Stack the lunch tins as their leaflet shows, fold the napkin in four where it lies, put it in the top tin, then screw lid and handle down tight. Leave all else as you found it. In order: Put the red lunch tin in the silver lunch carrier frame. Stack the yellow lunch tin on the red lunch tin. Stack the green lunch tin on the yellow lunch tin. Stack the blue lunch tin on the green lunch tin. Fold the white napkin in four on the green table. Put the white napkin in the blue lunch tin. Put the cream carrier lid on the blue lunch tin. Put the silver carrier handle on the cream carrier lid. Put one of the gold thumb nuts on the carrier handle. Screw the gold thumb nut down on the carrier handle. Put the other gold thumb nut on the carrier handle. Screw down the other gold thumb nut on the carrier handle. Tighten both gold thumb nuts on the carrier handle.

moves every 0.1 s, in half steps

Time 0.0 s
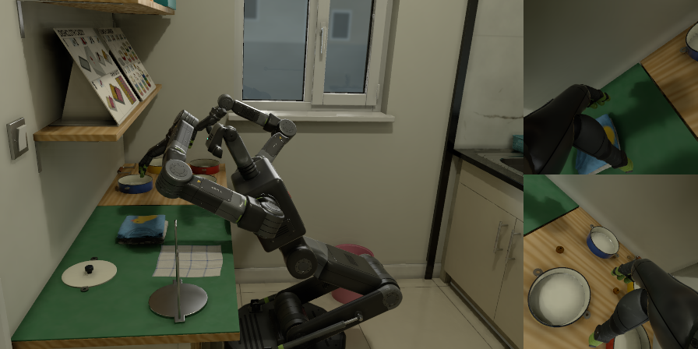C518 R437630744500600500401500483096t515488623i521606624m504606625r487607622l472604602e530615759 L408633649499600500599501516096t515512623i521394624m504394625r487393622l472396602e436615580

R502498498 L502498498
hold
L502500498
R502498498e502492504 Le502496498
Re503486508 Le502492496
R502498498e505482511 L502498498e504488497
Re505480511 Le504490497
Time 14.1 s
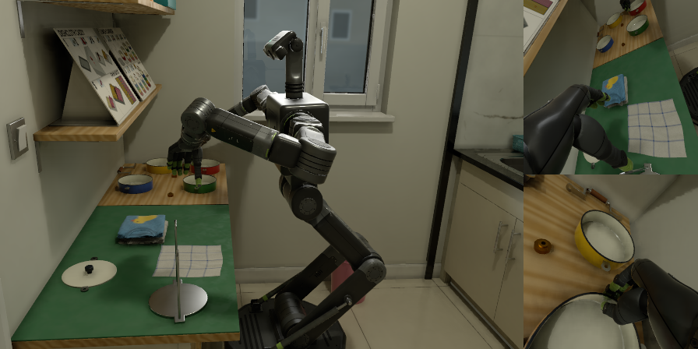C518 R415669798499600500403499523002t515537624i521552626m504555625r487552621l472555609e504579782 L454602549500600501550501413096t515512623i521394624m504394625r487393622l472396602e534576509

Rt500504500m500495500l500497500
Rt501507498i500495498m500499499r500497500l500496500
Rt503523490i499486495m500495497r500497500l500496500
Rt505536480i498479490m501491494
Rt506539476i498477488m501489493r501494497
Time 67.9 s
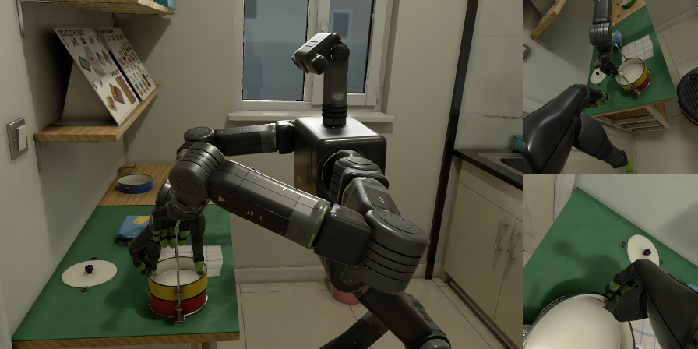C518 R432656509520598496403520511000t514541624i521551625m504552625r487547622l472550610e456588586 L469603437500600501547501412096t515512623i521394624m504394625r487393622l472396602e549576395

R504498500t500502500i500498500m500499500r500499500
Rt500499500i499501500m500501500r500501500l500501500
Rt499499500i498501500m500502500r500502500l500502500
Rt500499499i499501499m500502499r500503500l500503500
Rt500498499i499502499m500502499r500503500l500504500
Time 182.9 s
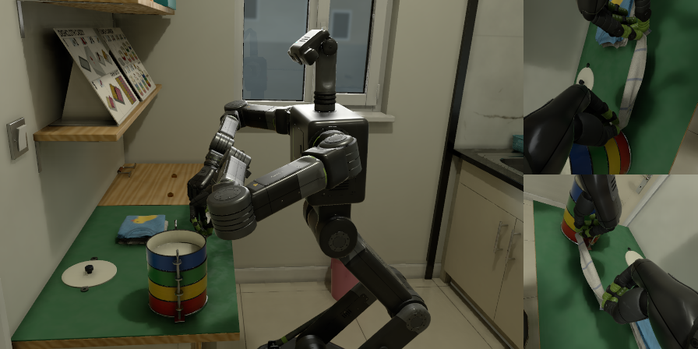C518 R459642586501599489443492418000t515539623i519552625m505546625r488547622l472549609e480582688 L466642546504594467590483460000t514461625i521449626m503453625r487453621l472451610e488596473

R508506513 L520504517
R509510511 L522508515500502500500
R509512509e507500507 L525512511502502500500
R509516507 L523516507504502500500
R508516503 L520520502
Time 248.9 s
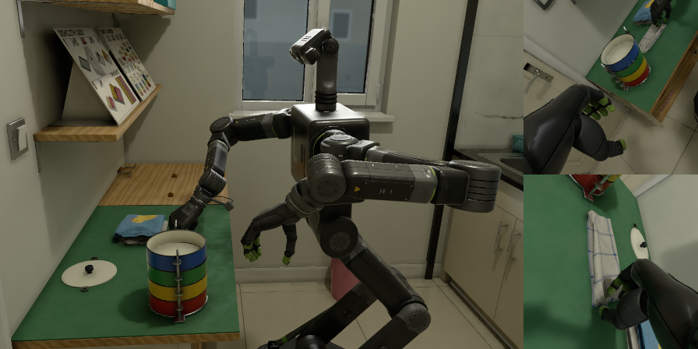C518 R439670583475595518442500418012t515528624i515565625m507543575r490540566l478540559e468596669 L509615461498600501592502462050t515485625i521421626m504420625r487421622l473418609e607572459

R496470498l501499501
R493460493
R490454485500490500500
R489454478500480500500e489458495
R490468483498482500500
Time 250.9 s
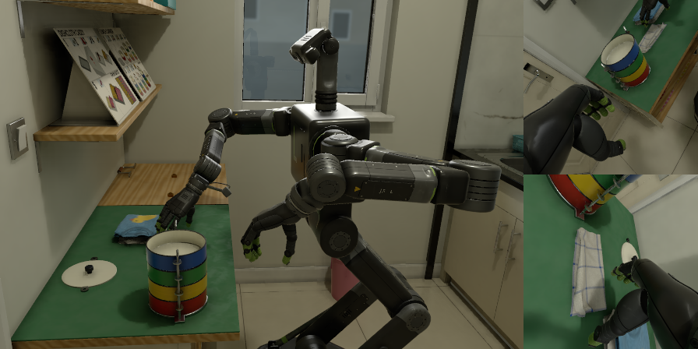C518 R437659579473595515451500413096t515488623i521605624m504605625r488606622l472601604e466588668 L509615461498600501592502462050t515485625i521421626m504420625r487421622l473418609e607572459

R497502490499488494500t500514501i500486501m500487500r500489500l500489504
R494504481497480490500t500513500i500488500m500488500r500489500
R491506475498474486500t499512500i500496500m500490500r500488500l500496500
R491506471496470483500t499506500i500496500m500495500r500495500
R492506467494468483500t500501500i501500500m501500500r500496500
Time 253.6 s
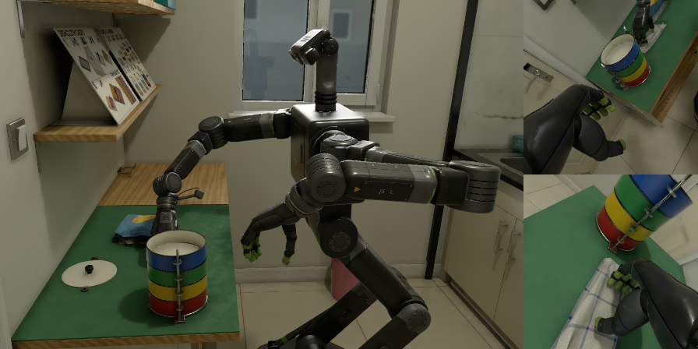C518 R435671560500600499510499401058t515511624i521583626m504583625r488584622l473586609e460593649 L509615461498600501592502462050t515485625i521421626m504420625r487421622l473418609e607572459

R500508500
R500508500
R502506500
R500504502
R500506502
R500500502
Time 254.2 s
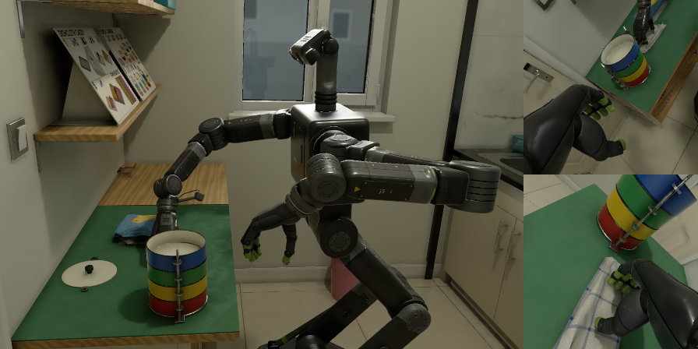C518 R435673560500600499510499401058t515510624i521583626m504583625r488584622l473586609e460594649 L509615461498600501592502462050t515485625i521421626m504420625r487421622l473418609e607572459

Rm500501500
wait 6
R500502502
R500504502
hold
R500506502
Ri500501499
hold
hold
hold
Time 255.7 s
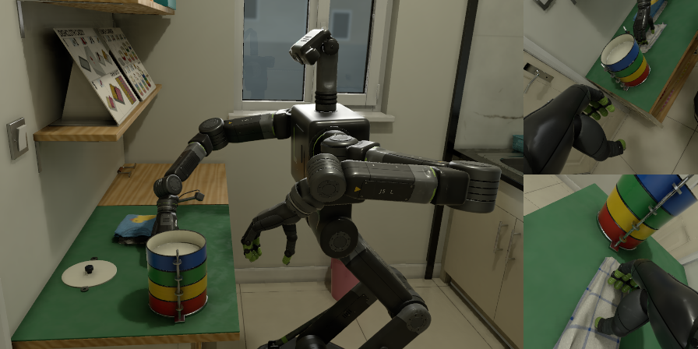C518 R435673560500600499510499401059t515510624i521584625m504583625r488584622l473586609e460594649 L509615461498600501592502462050t515485625i521421626m504420625r487421622l473418609e607572459

R500506502502500500500i500500501
hold
Rt501500500i500499501m500501501
hold
R500504504502500498500
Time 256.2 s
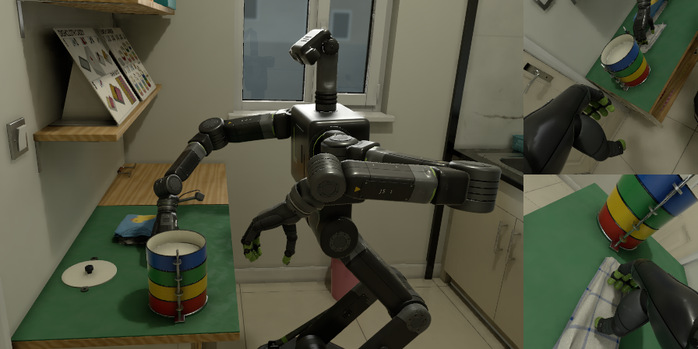C518 R435673560499600500510500401058t515510624i521583626m504583625r488584622l473586609e460594648 L509615461498600501592502462050t515485625i521421626m504420625r487421622l473418609e607572459

Rt499500500
R500506502
R500506502
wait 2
Rt500504500i500496499m500496500r500496500l500494500
Rt500505500m500495500r500495500
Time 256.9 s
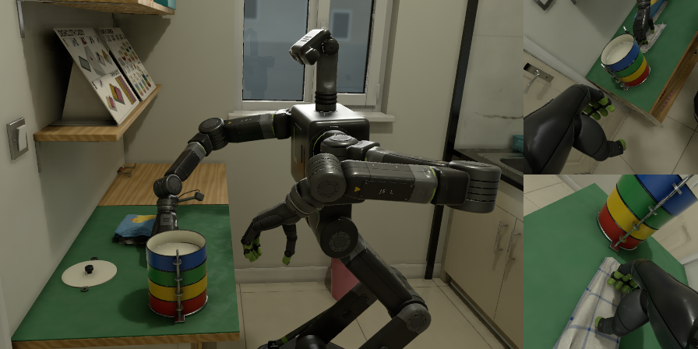C518 R435673560500600500510500401055t515512624i521582625m504582625r488582622l473582609e460594648 L509615461498600501592502462050t515485625i521421626m504420625r487421622l473418609e607572459

Ri500495500m500495500r500495500l500494500
R500506504500500500500t500504500i500495500m500495500r500495500l500494500
Rt500504500m500495500r500495500l500494500
Rt500504500i500495500m500495500r500495500l500494500
Rt500504500i500496500m500495500r500495500l500494500
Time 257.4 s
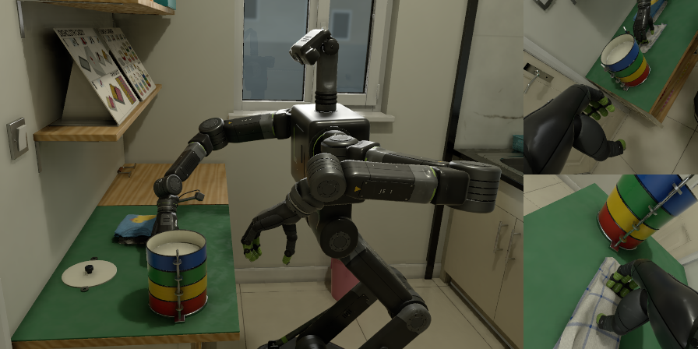C518 R435673560500600500510500401046t514516624i521576625m504577625r488575622l472574609e460594649 L509615461498600501592502462050t515485625i521421626m504420625r487421622l473418609e607572459

Rt501505500i500496500m500495500r500495500l500494500
Ri500495500m500495500r500495500l500495500
R500504504t500505500m500495500r500495500l500495500
Rt500506500i500495500m500495500r500495500l500495500
Rt500506500i500495500m500495500r500495500l500495500
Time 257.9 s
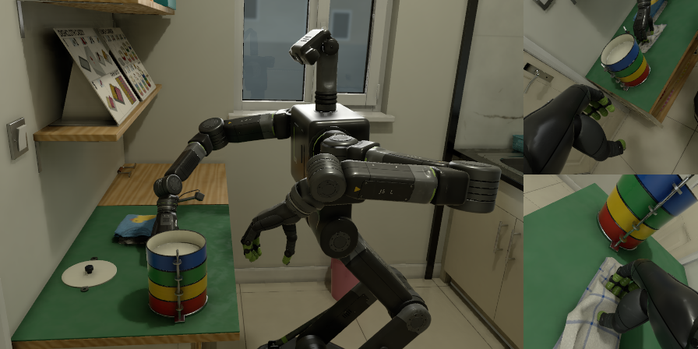C518 R435673560500600500510500401035t515520625i521572625m504568625r488566622l472565609e460594649 L509615461498600501592502462050t515485625i521421626m504420625r487421622l473418609e607572459

R500506502t500506500i500495500m500495500r500495500l500495500
Rt500507500i500495500m500495500r500495500l500496500
Rt500507500i500495500m500495500r500495500l500496500
Rt500508499i500494500m500495500r500495500l500495500
R500506502t501509499i500494500m500495500r500494500
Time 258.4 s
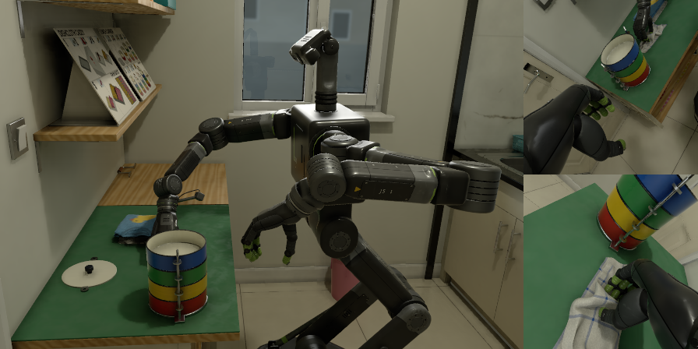C518 R435672560500600500510500401021t514527625i521566626m504560625r488558622l472557609e460594648 L509615461498600501592502462050t515485625i521421626m504420625r487421622l473418609e607572459

Rt501508499i500494500m500495500r500494500l501495500
Rt500505500i500493500m500495500r500494500l501495500
R499506506t500504500i500492499m500495500r500494500l500495500
Rt500504500i500497499m500495500r500494500l500495500
Rt500505500m500495500
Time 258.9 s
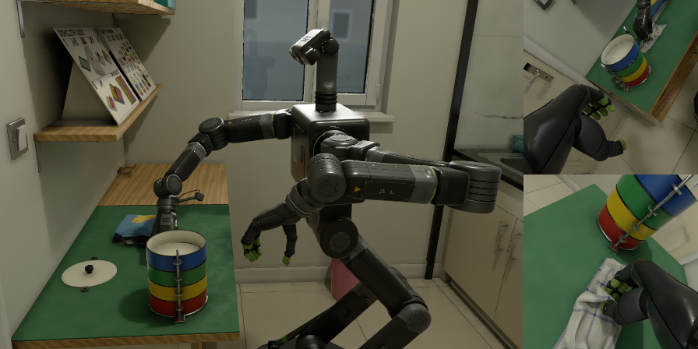C518 R435673560500600499510499401006t515536624i521560626m504553626r488549622l472550609e460594649 L509615461498600501592502462050t515485625i521421626m504420625r487421622l473418609e607572459

Rt500505500m500495500r500497499
Rt500505500m500495500
Rt500506500
Rt500507500
Rm500499499
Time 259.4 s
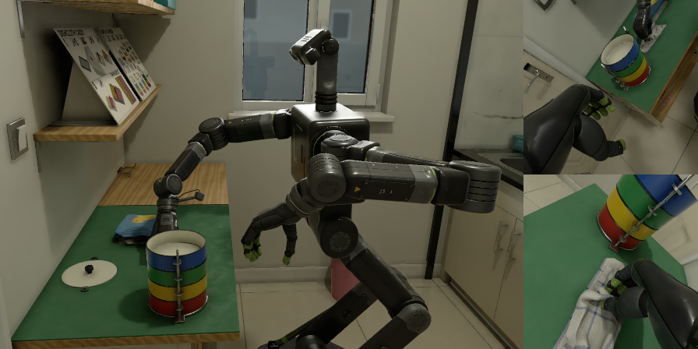C518 R435672560500600500510500401001t515539626i521560625m504549626r488547621l472549609e460594649 L510615461498600501592502462050t515485625i521421626m504420625r487421622l473418609e607572459

Rt500508497i500497499m500496498r500501500l500501500
Rm500497499r500502501l500502501
Rt500495499i500506501m500508501r499511502l497511503
Rt499478501i500520502m500528502r499527502l498527502
Rt499469499i500525500m500532501r499536500l500530500
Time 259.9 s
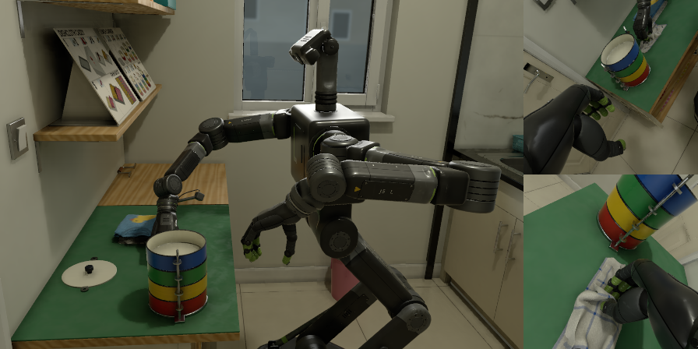C518 R435672560499600500510500401021t515530626i521569626m504563626r487566624l470568612e460594649 L509615461498600501592502462050t515485625i521421626m504420625r487421622l473418609e607572459

Rt500469499i500524500m501532499r501525499l502525498
Rt500477497i500517498m501522497r501512498
Rt500489498i500511498m501518497r501504499l502506498
Rt500499500
Rt500504501i500500501m500502500r500498500l501499499
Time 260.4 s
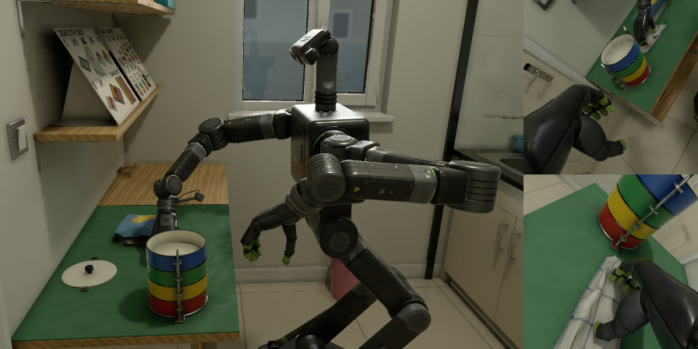C518 R435673560500600500510500401074t515503624i521591624m505593623r488586622l473587609e460594649 L509615461498600501592502462050t515485625i521421626m504420625r487421622l473418609e607572459

Rt500509501i500493501m499494502r500496500l500496500
Rt500513500i500490501m499491502
Rt501512500i500490500
Rt500509500i500492500m500494500r500497500l500498500
Rt500504500i500494500m500494500r500495500l500496500
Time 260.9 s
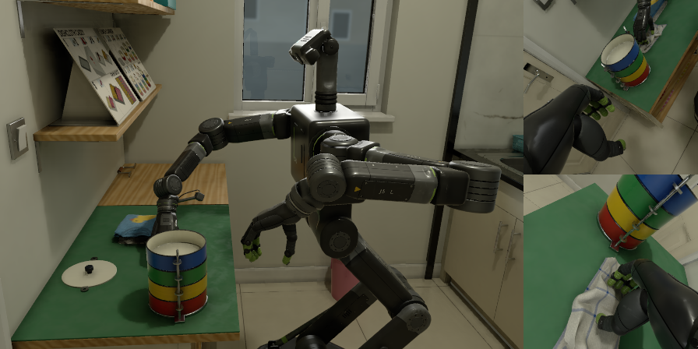C518 R435673560500600500510500401051t515516624i521580625m504584625r488580622l473582609e460594649 L509615461498600501592502462050t515485625i521421626m504420625r487421622l473418609e607572459

Rt500502500r500494500l500495500
Rt500501500m500496500r500495500l500495500
Rr500496500l500496500
Ri500498500
Rr500498500l500498500
Rt499500500
Rm500499500
R500502502r500499500
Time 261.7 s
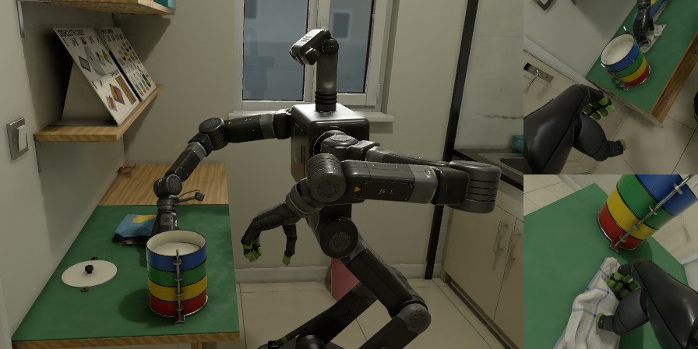C518 R435673560500600500510500401048t515516624i520578625m504579625r488573622l473574609e460594649 L509615461498600501592502462050t515485625i521421626m504420625r487421622l473418609e607572459

R500502504494500497500
R499500506484500496500
R497500508478500497500l500499500
R497500508474500497500t501500500i501502500r500503500l500503500
R497502510476500497500t500493500i501507500m500506500r500510500l500511500
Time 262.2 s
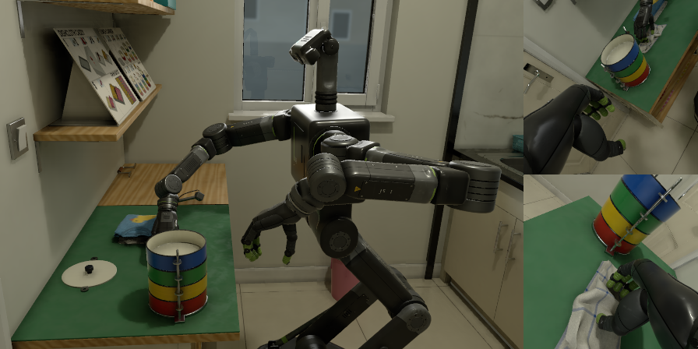C518 R435672561502599485510485402048t515515624i521578625m504578625r488574622l472576609e463600654 L510615461498600501592502462050t515485625i521421626m504420625r487421622l473418609e607572459

R498504514480500498500t500491500i500508500m500507500r500510500l500513500
R498508518486500498500t500489500i500506500r500510500
R496508520492500499500t500488500
R495510522496500498500t500486500
R495510522t500484500m500501501
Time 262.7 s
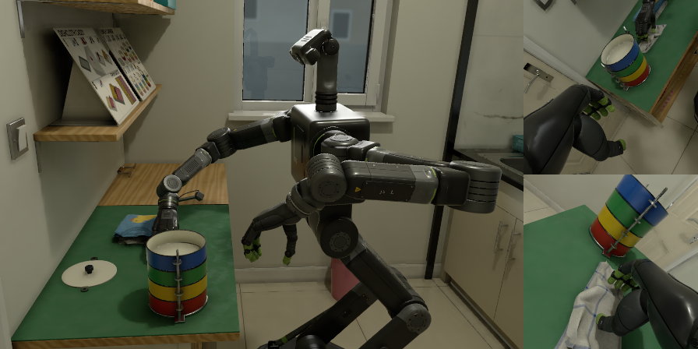C518 R435671563503597477510476403055t515515624i521585625m504585625r488586622l472588609e466605659 L510615461498600501592502462050t515485625i521421626m504420625r487421622l473418609e607572459

R497510522t500484500
R497510524t500482500
R498512520t500482500
R496512518t500482499
Rt500482499
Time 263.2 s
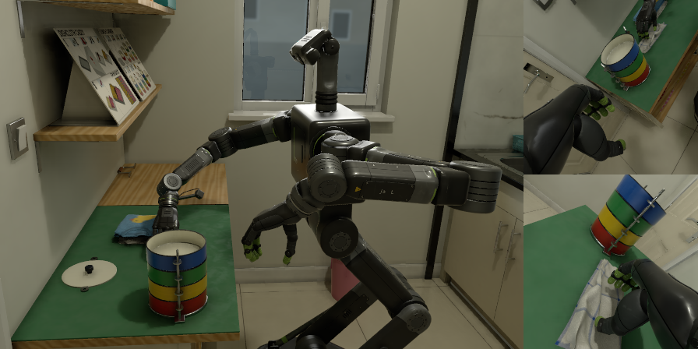C518 R435671566503597477510477403060t516511624i521585625m504586626r488586622l472588609e467605661 L510615461498600501592502462050t515485625i521421626m504420625r487421622l473418609e607572459

hold
hold
R499514510t499483498
hold
hold
R499510510t499483498
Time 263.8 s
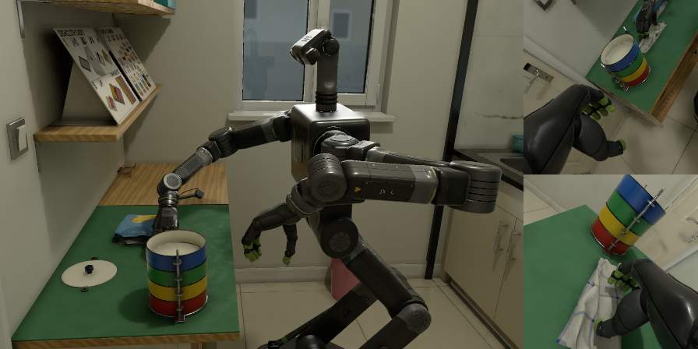C518 R435671566503597477510477403063t515508624i521585625m504586626r488586622l472588609e468605662 L510615461498600501592502462050t515485625i521421626m504420625r487421622l473418609e607572459

R499506508t499482498
R499496508500500500500t500487499
R499486508502500500500t500492499
R501476512506502501500t501500499
R500468514510502501500t500510501
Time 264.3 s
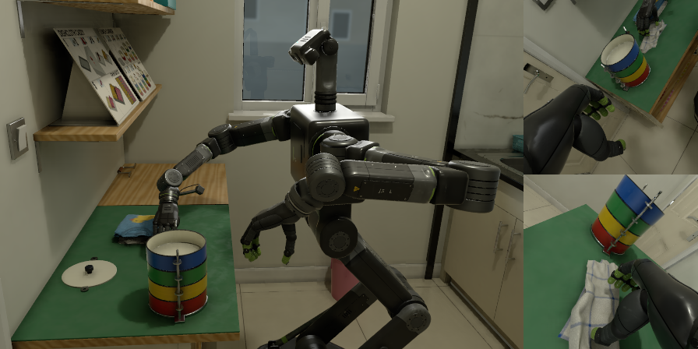C518 R435667569503598480509480402074t515496623i521585625m504586626r488586622l472588609e467602663 L509615461498600501592502462050t515485625i521421626m504420625r487421622l473418609e607572459

R502468518514502504500t500512501
R502470518518504502500
R500476520520504502500t500505501e488448501
R496480520518502502500
R496486518514502502500
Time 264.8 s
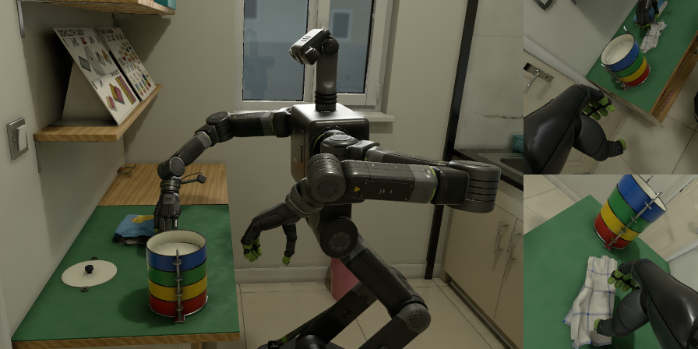C518 R435661574500600495507495400063t515507625i521585625m504586626r488586622l472588609e465591665 L509615461498600501592502462050t515485625i521421626m504420625r487421622l473418609e607572459

R498492514510502499500t500501500
R499496508
R500498504502500500500
hold
hold
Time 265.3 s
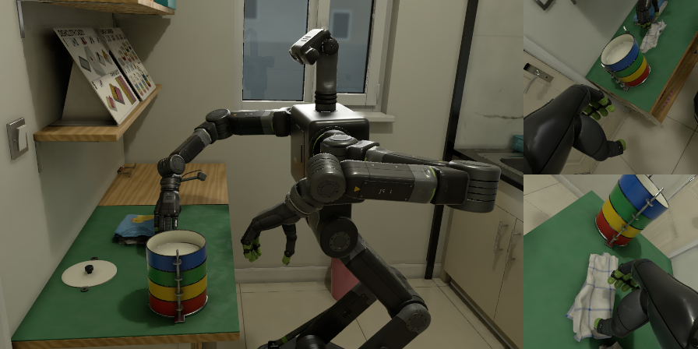C518 R435660575500600499506499400062t515508624i521585625m504586626r488586622l472588609e464588664 L509615461498600501592502462050t515485625i521421626m504420625r487421622l473418609e607572459

hold
R500502498500496500500
R501504492500492502500
R504506484500488502500
R505506478500482504500
R507508475499478506500
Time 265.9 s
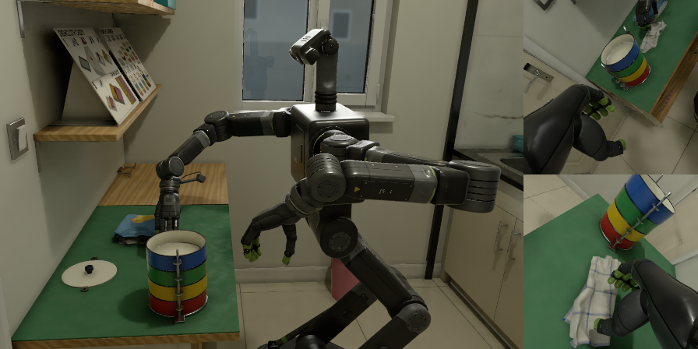C518 R435661572498600499515499401062t515508624i521585625m504586626r488586622l472588609e463590661 L509615461498600501592502462050t515485625i521421626m504420625r487421622l473418609e607572459

R509510473497476506500
R512512471497474506500e490510469
R509512473499474506500
R509516475499476506500
R509522479500478504500
